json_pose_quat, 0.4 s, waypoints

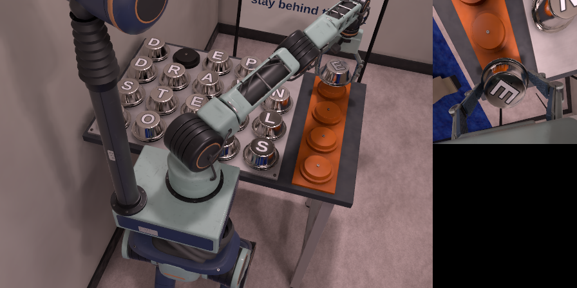R 663 -316 82, 1 -1 -100, 7 100 -1, 115. Base. Camera -604 -212 1127, 62 15 -77, 27 -96 3
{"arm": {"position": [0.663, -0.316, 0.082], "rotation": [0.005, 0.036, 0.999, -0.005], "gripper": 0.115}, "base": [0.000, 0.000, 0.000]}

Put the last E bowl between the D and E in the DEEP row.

{"arm": {"position": [0.665, -0.174, 0.081], "rotation": [0.000, 0.112, 0.994, 0.000], "gripper": 0.108}}
